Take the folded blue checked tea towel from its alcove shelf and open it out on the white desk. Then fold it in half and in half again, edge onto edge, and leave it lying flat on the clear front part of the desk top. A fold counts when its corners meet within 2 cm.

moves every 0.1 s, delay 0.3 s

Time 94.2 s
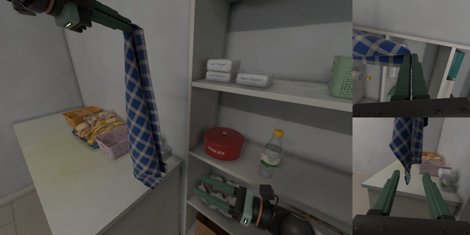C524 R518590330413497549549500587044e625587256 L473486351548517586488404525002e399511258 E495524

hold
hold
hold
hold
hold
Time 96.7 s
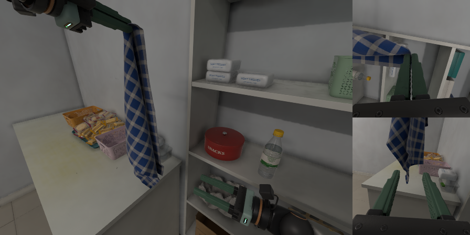C524 R518590330413497549549500587044e625587256 L473486351548517586489404526002e399511258 E495524

hold
hold
hold
hold
hold
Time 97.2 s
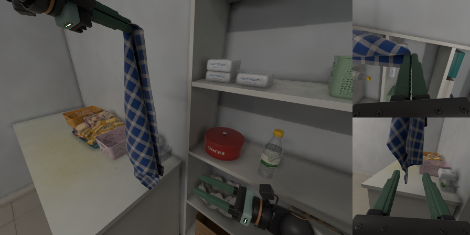C524 R518590330413497549549500587044e625587256 L473486351548517586489404526002e399511258 E495524

hold
hold
hold
hold
hold
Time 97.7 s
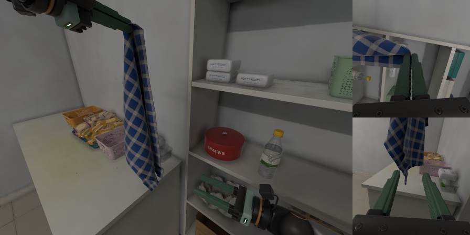C524 R518590330413497549549500587044e625587256 L473486351548517586489404526002e399511258 E495524

hold
hold
hold
hold
hold
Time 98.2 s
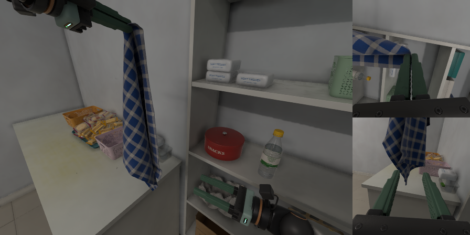C524 R518590330413497549549500587044e625587256 L473486351548517586489404526002e399511258 E495524

hold
hold
hold
hold
hold
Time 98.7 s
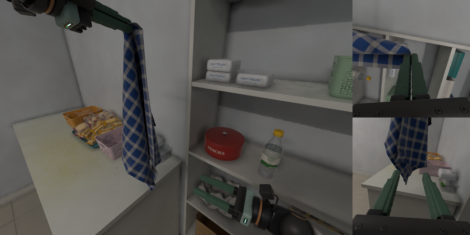C524 R518590330413497549549500587044e625587256 L473486351548517586489404526002e399511258 E495524

hold
hold
hold
hold
hold
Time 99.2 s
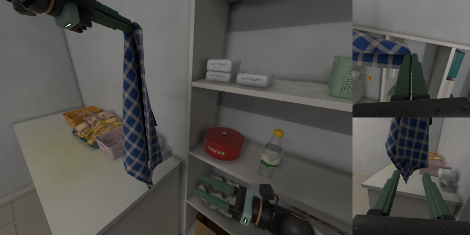C524 R518590330413497549549500587044e625587256 L473486351548517586489404526002e399511258 E495524

hold
hold
hold
hold
hold
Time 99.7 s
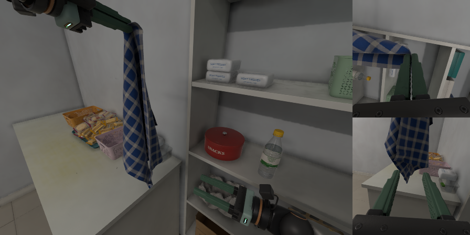C524 R518590330413497549549500587044e625587256 L473486351548517586489404526002e399511258 E495524

hold
hold
hold
hold
hold
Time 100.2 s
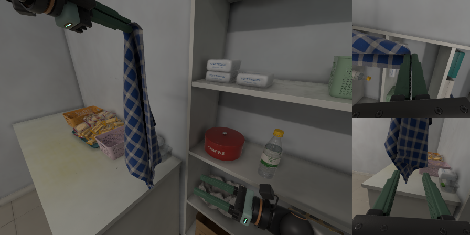C524 R518590330413497549549500587044e625587256 L473486351548517586489404526002e399511258 E495524

hold
hold
hold
hold
hold
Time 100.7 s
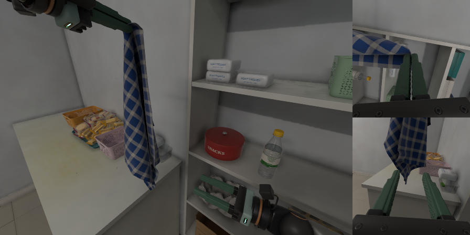C524 R518590330413497549549500587044e625587256 L473486351548517586489404526002e399511258 E495524

hold
hold
hold
hold
hold
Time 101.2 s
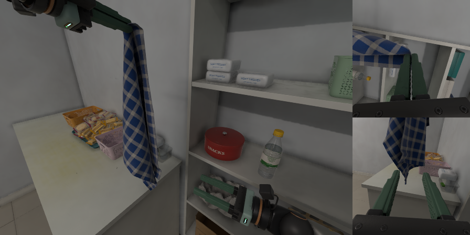C524 R518590330413497549549500587044e625587256 L473486351548517586489404526002e399511258 E495524

hold
hold
hold
hold
hold
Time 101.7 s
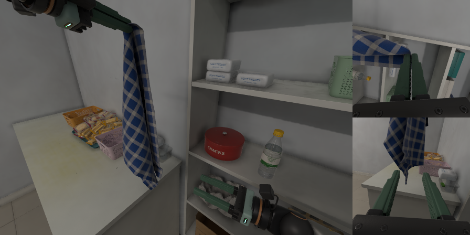C524 R518590330413497549549500587044e625587256 L473486351548517586489404526002e399511258 E495524

hold
hold
hold
hold
hold
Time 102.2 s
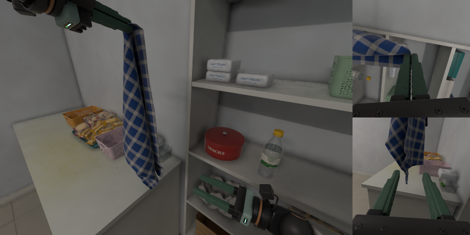C524 R518590330413497549549500587044e625587256 L473486351548517586489404526002e399511258 E495524

hold
hold
hold
hold
hold
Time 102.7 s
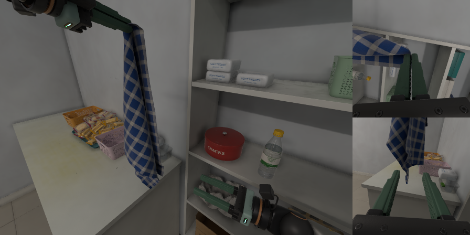C524 R518590330413497549549500587044e625587256 L473486351548517586489404526002e399511258 E495524

hold
hold
hold
hold
hold
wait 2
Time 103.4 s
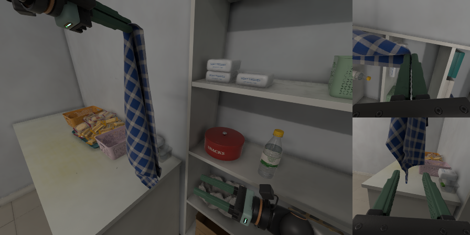C524 R518590330413497549549500587044e625587256 L473486351548517586489404526002e399511258 E495524

hold
hold
hold
hold
hold
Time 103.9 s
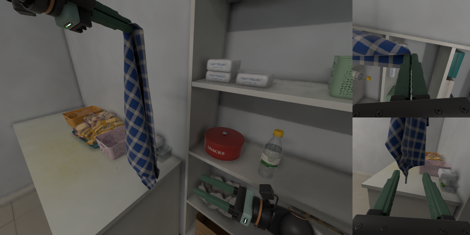C524 R518590330413497549549500587044e625587256 L473486351548517586489404526002e399511258 E495524

hold
hold
hold
hold
hold
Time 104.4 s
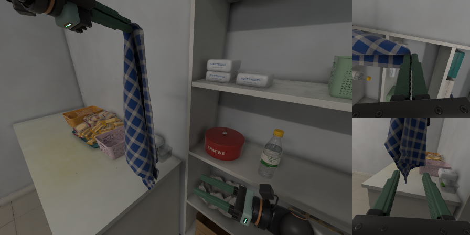C524 R518590330413497549549500587044e625587256 L473486351548517586489404526002e399511258 E495524

hold
hold
hold
hold
hold
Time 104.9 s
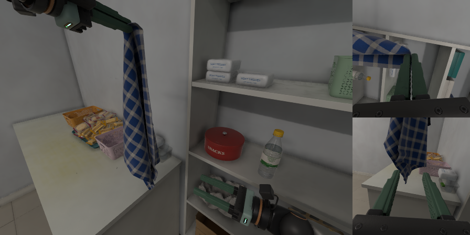C524 R518590330413497549549500587044e625587256 L473486351548517586489404526002e399511258 E495524

hold
hold
hold
hold
hold
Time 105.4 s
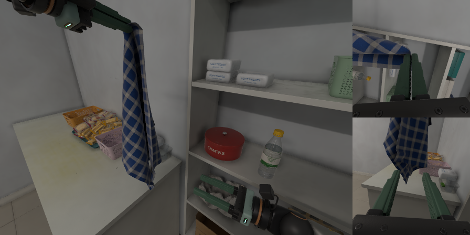C524 R518590330413497549549500587044e625587256 L473486351548517586489404526002e399511258 E495524

hold
hold
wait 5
Re498505497
hold
Re498507496
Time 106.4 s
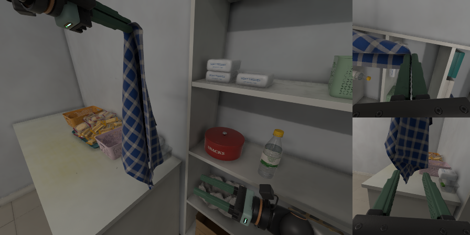C524 R518590330413497549549500587044e625587256 L473486351548517586489404526002e399511258 E495524

hold
R498500499500502500497
R493499498500505500496
R487499496500509500497
R481498494500513500500e492510510
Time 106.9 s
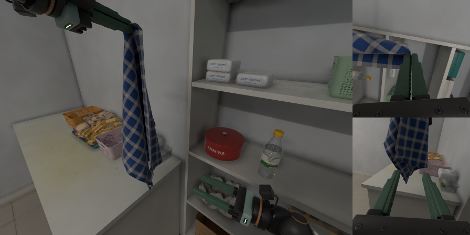C524 R518590330413496549549500587043e624590254 L473486351548517586489404526002e399512258 E495524

R477498493500516500500e486514517 Le501498497
R476497493500517500500e476524520
R476498494499517499500e465535518
R475499496499517499500e453541517
R475499498499518499500
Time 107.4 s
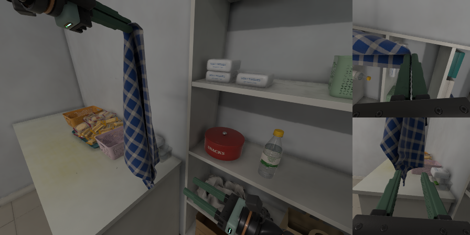C524 R508589327426497567567500574038e617598260 L473486351548517586489404526002e399511257 E495524

R475499500499518499500
R477499502498516499500
R481499501499513500500
R488499500499508500500
R495500500
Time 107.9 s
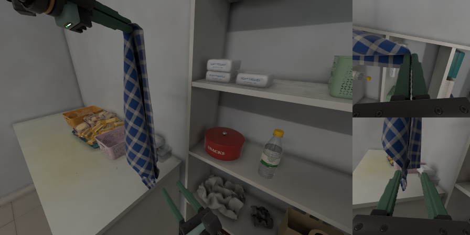C524 R495589326451499587587500549038e586619267 L473486351548517586489404526002e399511257 E495524

R498500500500501500500
hold
hold
hold
hold
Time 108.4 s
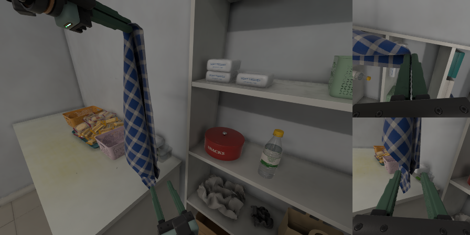C524 R490588326460500592592500540038e577622267 L473486351548517586489404526002e399511257 E495524

hold
hold
hold
hold
hold
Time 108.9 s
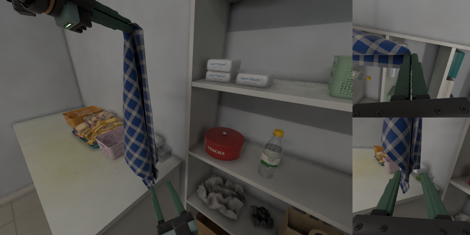C524 R490588326460500592592500540038e577622267 L473486351548517586489404526002e399511257 E495524

hold
hold
hold
hold
hold
